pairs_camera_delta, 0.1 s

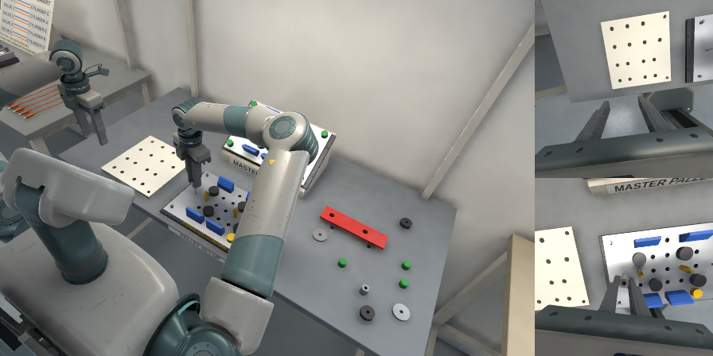R -238 10 1057, -10 70 70, 69 56 -47, 21. L -547 -134 1025, -9 70 71, 85 42 -31, 66. Base. Camera 867, 9 -70 -71

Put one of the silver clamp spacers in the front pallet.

R: position x=+0 y=+5 z=+5 grip=-21 | base forward=+0 left=+0 turn_left=+0.0
